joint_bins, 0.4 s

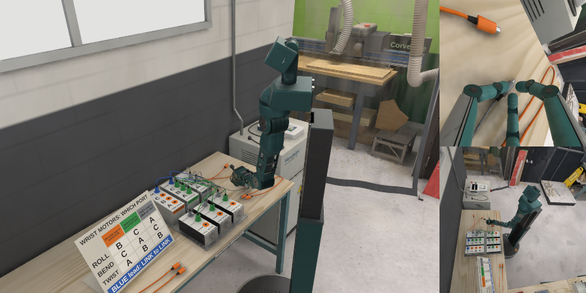R joints 52 4 71 -11 -32 120, 255 -403 34, -33 -67 -66, -93 13 33, 14, tips 0 -16 151, 13 7 150, -13 7 150. Torso joints 836. Base. Camera -25 1326 1252, 22 -85 -48, -97 -24 -2

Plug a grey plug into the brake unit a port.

130 128 124 135 133 122 39 128 128 128 128 128 128 128 128 128 128 128 128 128
